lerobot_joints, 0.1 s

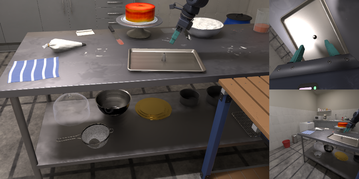R joints -65 20 -14 122 34 18 137, 515 455 972, 16 36 -92, 91 -41 0, 70. Camera -604 842 1411, 83 -14 -54, -16 -99 1
{"j1.pos": -65.2, "j2.pos": 20.3, "j3.pos": -13.8, "j4.pos": 122.4, "j5.pos": 34.3, "j6.pos": 17.5, "j7.pos": 136.5, "grip.pos": 64}

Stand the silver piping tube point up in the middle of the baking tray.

{"j1.pos": -66.8, "j2.pos": 18.8, "j3.pos": -15.7, "j4.pos": 122.6, "j5.pos": 32.6, "j6.pos": 19.1, "j7.pos": 138.2, "grip.pos": 64}
